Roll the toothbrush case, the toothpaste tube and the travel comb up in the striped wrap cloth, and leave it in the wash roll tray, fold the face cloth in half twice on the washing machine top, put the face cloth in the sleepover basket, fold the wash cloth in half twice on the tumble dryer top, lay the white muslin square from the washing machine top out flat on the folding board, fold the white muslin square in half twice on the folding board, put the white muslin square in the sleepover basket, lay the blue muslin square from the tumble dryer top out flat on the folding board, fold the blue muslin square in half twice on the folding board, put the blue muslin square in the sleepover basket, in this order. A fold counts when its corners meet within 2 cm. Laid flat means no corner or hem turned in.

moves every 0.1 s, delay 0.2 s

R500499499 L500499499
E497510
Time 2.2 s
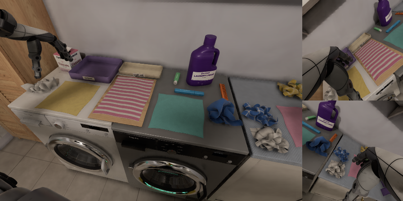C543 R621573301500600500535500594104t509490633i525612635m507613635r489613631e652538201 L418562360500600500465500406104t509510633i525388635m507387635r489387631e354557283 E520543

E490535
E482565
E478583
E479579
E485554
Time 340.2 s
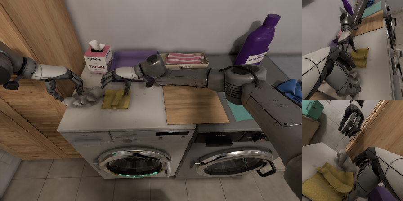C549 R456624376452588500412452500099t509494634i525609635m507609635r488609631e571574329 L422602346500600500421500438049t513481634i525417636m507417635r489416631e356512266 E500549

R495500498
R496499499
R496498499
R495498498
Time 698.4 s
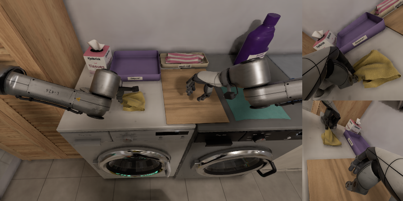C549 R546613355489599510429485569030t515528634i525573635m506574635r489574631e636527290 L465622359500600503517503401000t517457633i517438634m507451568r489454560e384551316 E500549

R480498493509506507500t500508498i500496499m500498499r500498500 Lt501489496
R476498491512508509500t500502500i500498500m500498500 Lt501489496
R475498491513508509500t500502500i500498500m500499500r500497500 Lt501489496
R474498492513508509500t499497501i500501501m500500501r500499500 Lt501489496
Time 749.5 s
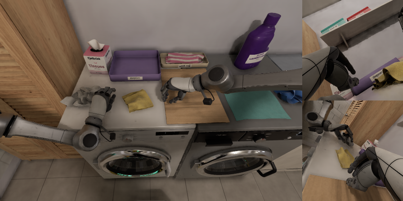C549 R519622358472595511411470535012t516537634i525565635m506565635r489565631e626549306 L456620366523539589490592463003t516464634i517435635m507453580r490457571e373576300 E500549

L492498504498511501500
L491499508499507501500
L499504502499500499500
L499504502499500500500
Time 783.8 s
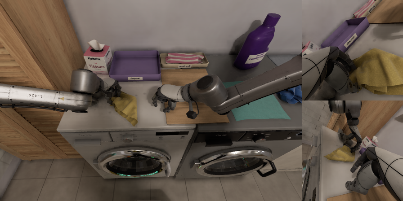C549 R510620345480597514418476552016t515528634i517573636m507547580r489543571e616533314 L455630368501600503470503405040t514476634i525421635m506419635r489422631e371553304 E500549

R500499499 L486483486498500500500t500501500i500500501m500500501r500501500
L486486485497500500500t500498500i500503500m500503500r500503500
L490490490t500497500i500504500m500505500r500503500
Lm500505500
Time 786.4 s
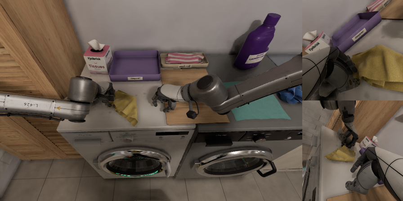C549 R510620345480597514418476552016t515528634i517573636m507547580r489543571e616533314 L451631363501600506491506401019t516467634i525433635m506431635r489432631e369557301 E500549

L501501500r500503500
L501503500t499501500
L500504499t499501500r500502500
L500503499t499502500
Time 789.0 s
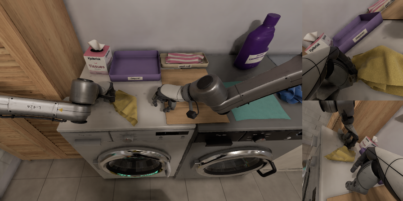C549 R510620345480597514418476552016t515528634i517573636m507547580r489543571e615533314 L451632365501599510491510401000t518454631i524440634m506438633r489440631e369559301 E500549

L499502499t500492497
Lt500492497i499507498r500501500
Lt500492497
Lt500491497m500501500
Lt500491497
L500503499t500491497
Lt500491497i499508498m500501500r500501500
L500496499t500490497
L500489499t500490496i499508497
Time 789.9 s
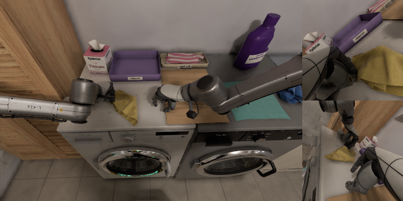C549 R510620345480597514418476552016t515528634i517573636m507547580r489543571e615533314 L451632366501599510491510401000t518454632i524440634m506439633r489441631e369559301 E500549

L501483499499499501500t500489496i499509497m500501500r500501500
L503480497497498501500t500489496
L505479495496497500500t500490496m500501500r500501500
L505480494495497500500t500489496r500501500
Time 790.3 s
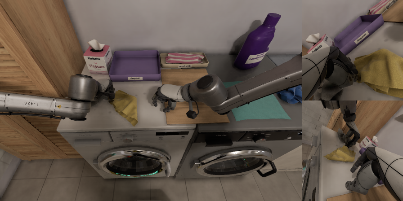C549 R510620345480597514418476552016t515528634i517573636m507547580r489543571e616533314 L452627365500600509492509401000t518454632i525441635m506440634r489443631e369557301 E500549

L504480495495496500500t500489496m500502500r500501500
Re499500501 L505479495495496501500t500489496e507481508
L504484496496497501500t501489496i498510497r500501500e506485508
R500499499500500501500 L502492497t501489496i498510496e503492505
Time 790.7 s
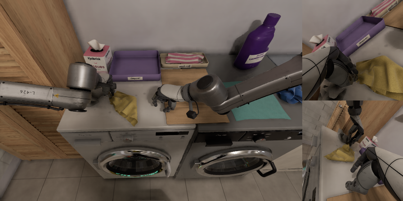C549 R510620345480597514418476552016t515528634i517573636m507547580r489543571e616533314 L453619363500600502498502400000t518453632i525441635m506441634r489444631e371551303 E500549

Lt501488496r500501500
L500499499t501488495i498511496m500502499r500501500
Lt501488495
Lt501488495
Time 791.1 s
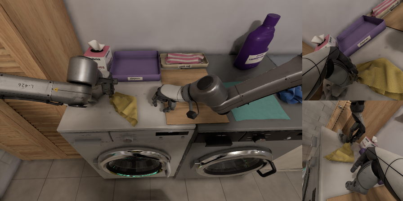C549 R510620345479597514419475552016t515528634i517573636m507547580r489543571e616533314 L454616362500600499499499400000t518453633i525440636m506442634r489445631e372547305 E500549

Lt501488496
L501499500t501488496
Lt501487495r500501500
Lt501487495
Lt501487495
Lt501487495
L501497499t501484493i498514494m500503499
L506486498t502480491i498516494m500504499
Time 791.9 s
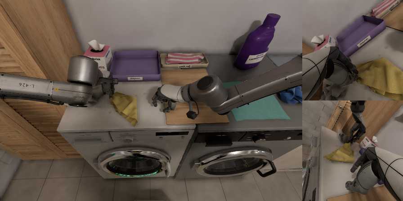C549 R510620345479597513419475552016t515528634i517573636m507547580r489543571e616534314 L454616362500600499499499400000t518453633i524441636m506443633r489446631e372547305 E500549

L512473497t502479490i497516493
L514467497t502479490
L515467497t502479491i496515494m499504498r500501500
L514468496500500500500t502480491
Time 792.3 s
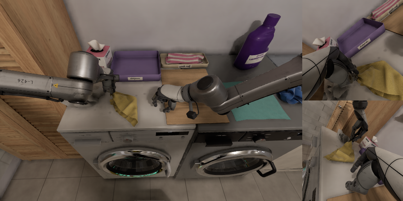C549 R510620345479597513419475552016t515528634i517573636m507547580r489543571e616534314 L457611362500600499499499400000t518453633i526442636m507443634r489446631e373544306 E500549

L513467497t502480491i497516493e509479506
L512466497501500500500t502479490m500504498e509478505
L511466497502500500500t502479490i496516493e509480504
L509465498503500500500t502480491e506482502
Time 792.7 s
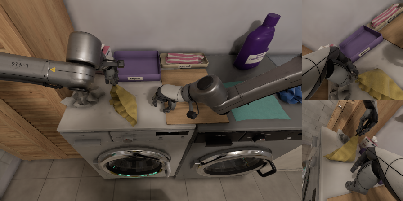C549 R510620345479597513419475552016t515528634i517573636m507547580r489543571e616533314 L462597361500600500499500400000t518452633i526442636m506444633r489447631e377536309 E500549

L507466498503500500500t501484492e506483501
L506466499504500500500t501484492e506482500
L498508499499500500500t501484492
Lt501484492r500497500
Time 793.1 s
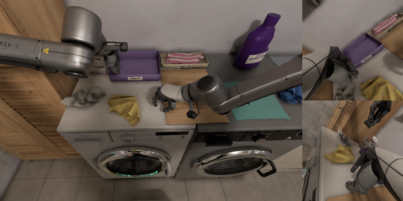C549 R510620345479597513419475552016t515528634i517573636m507547580r489543571e616533314 L466583361500600503499503400000t519448631i525442636m506446633r489447631e379527309 E500549

Lt501484492
Lt501484492
Lt501484492
L501500498500502500500t501485492
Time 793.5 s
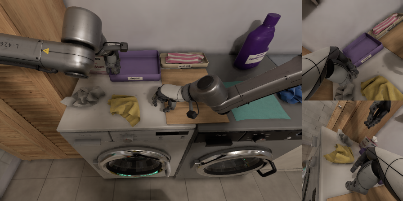C549 R510620345479597513419475552016t515528634i517573636m507547580r489543571e616533313 L466585361500600502499502400000t519448631i525442636m506446633r489445631e379528309 E500549

L499506497500508500500t500492497i497510496m500499501r500498500
L498512497500514500500t499504501i499503498m500496502r500496500
L497515496500517500500t498513502i500495499m501491502r500492500
L497514495500517500500t498510502i500499499m501495502r500497500
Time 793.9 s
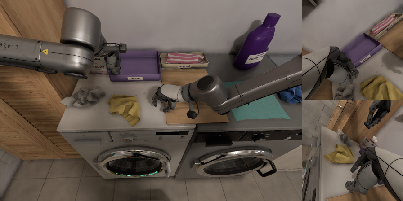C549 R510620345479597514419475552016t515528634i517573636m507547580r489543571e616533314 L466586360500600502494502400000t519448632i525442636m506446633r489444631e377529309 E500549

L498514495500517500500t498510502i500496500m500494501r500496500
L498514495499517500500
L498513495499517500500t499506500i500494500m500494500r500494500
L498513495499517499500t500502500i500498500m500499500r500498500
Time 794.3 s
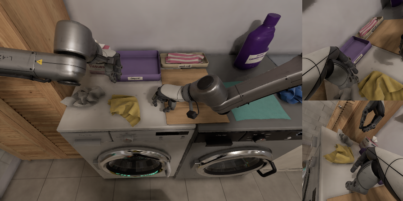C549 R510620345479597514419475552016t515528634i517573636m507547580r489543571e616533314 L465592359500600502470502405005t517460634i525439635m507438635r489438631e372533304 E500549

L498514496500516499500t499504500i500496500m500496500r500496500
L498514495500516500500m500498500e494501494
L498514495499517500500t499505500i500495500m500495500r500495500
L498513496499517500500t500502500i500498500m500499500r500498500
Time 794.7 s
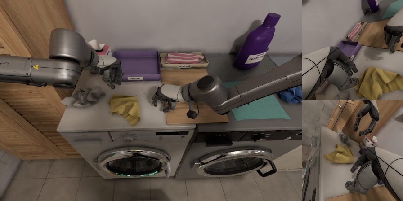C549 R510620345479597513419475552016t515528634i517573636m507547580r489543571e616533314 L464599357500600501447501415014t516464634i525434635m506434635r489434631e369536300 E500549

L499513496500517500500t499504500i500496500m500496500r500496500
L500513495500516500500t500502500i500498500m500498500r500498500
L501512495500516499500t499505500i500495500m500495500r500495500
L501512495500517499500t500502500i500498500m500498500r500499500
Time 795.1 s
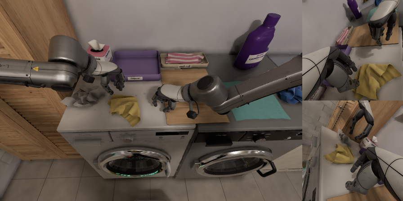C549 R510620345479597513419475552016t515528634i517573636m507547580r489543571e616533314 L463605356500600500428500431022t515468634i525430635m506430635r489429631e367535299 E500549

L501513495500517500500t499504500i500496500m500496500r500496500
L501513495500516500500t500502500i500499500m500499500r500498500
L502513495500516500500t499504500i500497500m500497500r500496500
L502512496500517500500t500502500r500499500
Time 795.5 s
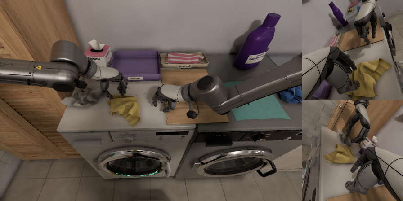C549 R510620345479597514419475552016t515528634i517573636m507547580r489543571e616533314 L464611354501600500413501451030t515472634i525426635m506426635r489426631e368535299 E500549

L501512495500517501500t500503500i500497500m500497500r500497500
L501513495500517501500r500499500e510499511
L502513495500517500500t500502500i500498500m500498500r500498500e511503512
L502516496500515500500t500502500
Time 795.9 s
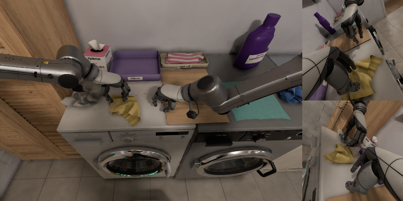C549 R510620345479597514419475552016t515528634i517573636m507547580r489543571e616533314 L464616353500600500404500473037t514476634i525423635m506423635r489422631e371534302 E500549

L501528497500509499500m500499500
L499533498500503497500r500499500
L499522498
hold
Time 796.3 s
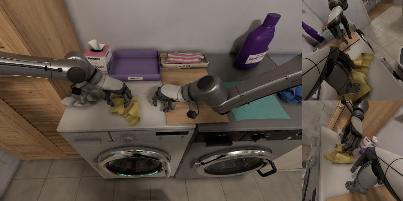C549 R510619345479597514419475552016t515528634i517573636m507547580r489543571e616533314 L465625351501600500400501493041t514478634i525421635m506421635r489420631e373537306 E500549

hold
hold
hold
Lt500497500i500502500m500502500r500503500
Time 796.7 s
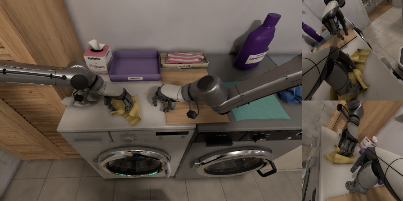C549 R510619345479597514419475552016t515528634i517573636m507547580r489543571e616533314 L465630351503600500400503494041t514478634i525421635m506421635r489420631e373542306 E500549

Lt500494500i499503500r500506500
L501499499t501488498i499506499m500503499r500506500
Lt501485497i499509499m500505499r500505500
Lt501485496i499509498m500506499r500504500
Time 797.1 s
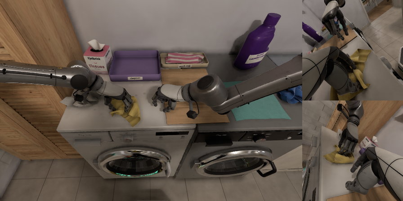C549 R510620345479597513419475552016t515528634i517573636m507547580r489543571e616533314 L465630351503600500400503493035t515474634i525423635m506422635r489424631e373542306 E500549

Lt500491498i500506499r500504500
L501499499t500493498i500505499m500505499r500504500
Lt499496500m500503500r500503500
L501499499t499494498i500505499m500504499r500503500
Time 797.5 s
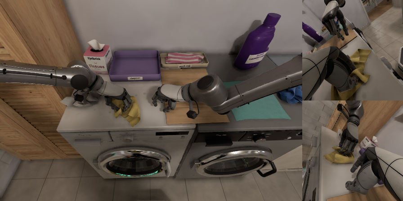C549 R510620345479597513419475552016t515528634i517573636m507547580r489543571e616533314 L465630351503600500400503493012t517459631i524433634m506428634r489429631e373542306 E500549

L501499499t499495499m500503500r500503500
Lt499494498i500505499m500504499r500504500
L501499499t499495499m500503500
Lt499495499i499504500m500503500r500503500
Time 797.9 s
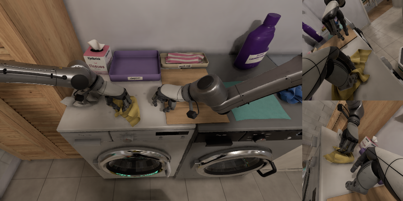C549 R510620345479597513419475552016t515528634i517573636m507547580r489543571e616533314 L465630351503600500400503493002t518453630i524438633m506433633r489433631e374542306 E500549

L502500499t499494498i499505499m500503500
Lt499494498i499506499m500503500r500502500
Lt500493497i499507498m500503499r500503500
L500499498t500492497
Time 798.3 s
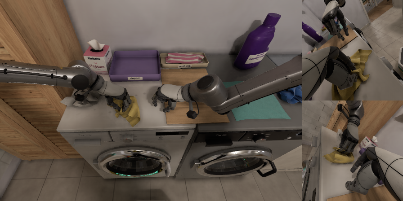C549 R510620345479597513419475552016t515528634i517573636m507547580r489543571e616533314 L466630351503600500400503494000t518453630i524438634m506436633r489437631e374542307 E500549

Lt500491497m500503500r500502500
Lt500491497
Lt500491497i500508498r500501500
Lt500490497m500503499r500502500
Lt500490496i499509497m500504499
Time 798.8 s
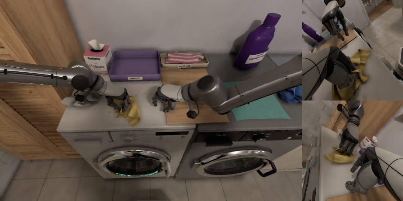C549 R510620345479597513419475552016t515528634i517573636m507547580r489543571e616533314 L466630351503600500400503493000t518453631i524439635m506438634r489440632e374542307 E500549

Lt500489496i498509497r500502500
Lt500489496i498510497
L500497499t500489496
L500490499t500488495m500504498r500502500
L499485500t501488495i499511496
L493487503500500501500t501488495e501492500
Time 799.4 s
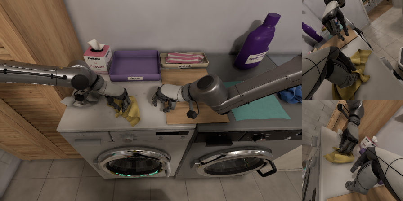C549 R510620345479597513419475552016t515528634i517573636m507547580r489543571e616533314 L465630351503600500400503494000t518453632i524439635m507440634r489442632e374542306 E500549

L488491505t501488495
L485492507500500502500t501488495
L485493506t501487495
L485493506500500502500t501487495
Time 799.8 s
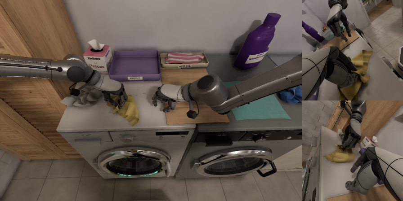C549 R510619345479597513419475552016t515528634i517573636m507547580r489543571e616533314 L462625353502600500400502494000t518453632i525439635m507440634r489444632e373538305 E500549

L487494506500500502500t501487495m499504499
L493496503t501487495
Lt501487495
Lt501487495i498511496m500504498r500501500
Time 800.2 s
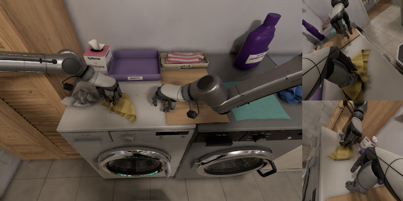C549 R510619345479597514419475552016t515528634i517573636m507547580r489543571e616533314 L456622356500600500400500494000t518453632i525439635m506440635r489444632e371537303 E500549

Lt501487495
R497499499500498500500t500499500 Lt501487495m500505498
R489500500500493498500 Lt501487494
R481501501499487497500t500499500i500501500 Lt501487494
R477501501499485497500t500499500 Lt501487495i498512496
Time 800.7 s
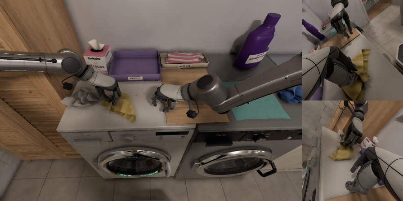C549 R509619345479597513417475551016t515528634i517573636m507547580r489543571e615533314 L456622356500600500400500494000t518453632i525439635m506441635r489444632e371537303 E500549

R477501501499485497500t500499500 Lt501487495
R477500501499485496500t500499500i499501500 Lt501486494
R477500500500485496500t500499500 Lt501486494r500501500
R477500501500485497500t500499500 Lt501486494m500505498
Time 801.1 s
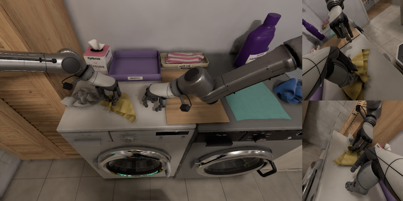C549 R499620345482598507407480532018t515527634i517574636m507547580r489543571e606531320 L456622356500600500400500494000t518453632i525440636m506441635r489444632e371537303 E500549

R478500501499485497500t500499500i500502500 Lt501486494
R478500501499485497500t500499500 Lt501486494
R478502500499486497500t500499500 Lt501486494
R479504500499487497500 Lt501486494
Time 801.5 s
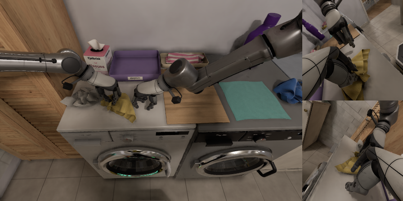C549 R490621346486599503402486510019t515526634i516576636m507547580r489543571e594528325 L456622356500600500400499494000t518453632i525440636m506441635r489445632e371537303 E500549

R483509501500489497500t500499500 Lt501486494
R491519500500494498500 Lt501486494
R497524499500498498500 Lt501486494
R501515499 Lt501486494
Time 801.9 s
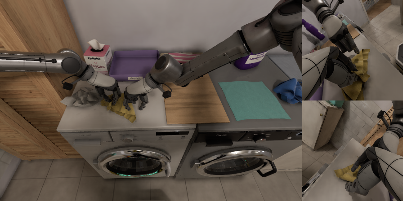C549 R482624347490600500401490493021t514525634i516576636m507547580r489543571e581528330 L456622356500600500400500494000t518453632i525440636m506441635r489445632e371537303 E500549

Lt501486494
Lt501486494
R501499499 Lt501486494
Lt501486494
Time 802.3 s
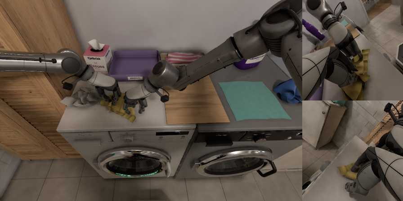C549 R481630346492600499401492492021t514525634i516576636m507547580r489543571e578532331 L456622356500600500400500494000t518453632i525440636m506441635r489445632e371537303 E500549

R501501499 Lt501486494
R501502499 Lt501486494
R501503499 Lt501486494
R501502499 Lt501486494
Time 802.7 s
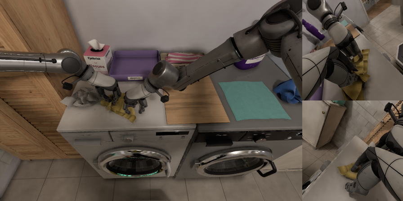C549 R481630346492600499401492492021t514525634i516576636m507547580r489543571e578533331 L456622356500600500400500494000t518453632i525440636m506441635r489445632e371537303 E500549

R501503499 Lt501486494
R500502499 Lt501486494
Lt501486494
R501501499 Lt501486494
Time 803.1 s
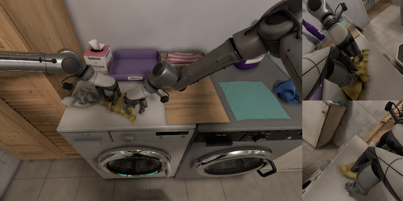C549 R481631347492600500401492492021t514525634i516576636m507547580r489543571e578533331 L456622356500600500400500494000t518453632i525440636m506441635r489445632e371537303 E500549

Lt501486494
Lt501486494
Lt501486494
Lt501486494
Rt500499501 Lt501486494
Lt501486494
Rt500501501i500498500 Lt501486494
Rt500503499i500496499 Lt501486494
R501501499t501508498i501491498m500500498r500500498 Lt501486494
R500501499500500500500t501514497i501487497m500500496r500500497 Lt501486494
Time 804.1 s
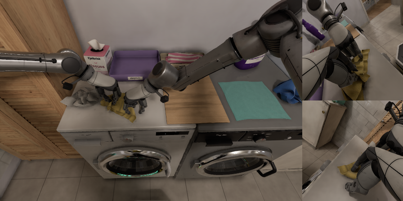C549 R481631347492600499401492492020t514525635i517576636m507547580r489543571e578533331 L456622356500600500400500494000t518453632i525440636m506441635r489445632e371537303 E500549

R500500498t501511498i501491498r500500497 Lt501486494
Rt500511497i501490497m500500497r500500497 Lt501486494
Rt499505499i500496499m500500497r500500497 Lt501486494
R501499499t500507498i501493498m500500497r500500497 Lt501486494
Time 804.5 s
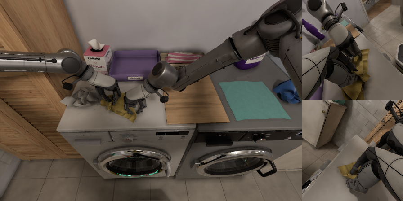C549 R481631347493600499401492492003t516537632i518564633m507547576r489543568e577533331 L456622356500600500400500494000t518453632i525440636m506441635r489445632e371537303 E500549

R501500499500500499500t500506499i501494499m500500497r500501497 Lt501486494
R501501499t500506499i501494499m500500497r500501497 Lt501486494
R500501499t500506498i501494498m500500497r500501497 Lt501486494
Rt500508498i501492498m500500497r500501497 Lt501486494
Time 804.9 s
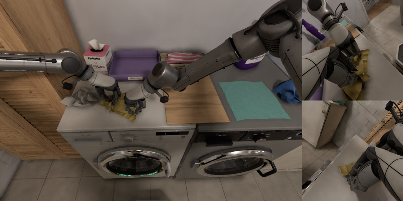C549 R481631347493600499401493492000t517542631i518559632m507547573r489544565e577533331 L456622356500600500400500494000t518453632i525440636m506441635r489445632e371537303 E500549

R501500499t500508498m500501497 Lt501486494
R501501499t500508498r500501499 Lt501486494
Rt500509497i501491497m500501499r500501499 Lt501486494
R501501499t500510497i501490497 Lt501486494
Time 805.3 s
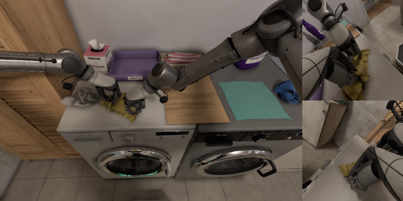C549 R481632347493600499401493492000t517543632i518558633m507547569r489545561e577533331 L456622356500600500400500494000t518453632i525440636m506441635r489445632e371537303 E500549

Rt500510497 Lt501486494
Rt501511496i502490496 Lt501486494
Rt501511496i502489496 Lt501486494
Rt501512496 Lt501486494
R501501499t501511496 Lt501486494
Rt501512496 Lt501486494
Rt501512496 Lt501486494
Rt501512496 Lt501486494
R501498499t501512496i502488495 Lt501486494
R502492499t501512496 Lt501486494
R504486500501501500500t501512496 Lt501486494
R508484503501502499500t501512495 Lt501486494
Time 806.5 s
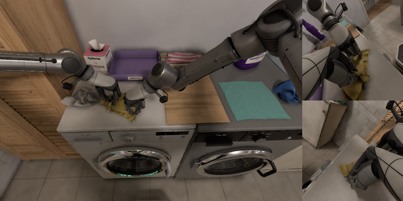C549 R481631347493600499401493492000t517543633i518558634m507548568r489546560e577532331 L456622356500600500400500494000t518453632i525440636m506441635r489445632e371537303 E500549

R513485505500503499500t501512495 Lt501486494
R516486507500503499500t501512495 Lt501486494
R516488507500503499500t501512496 Lt501486494
R510492504t501512496 Lt501486494
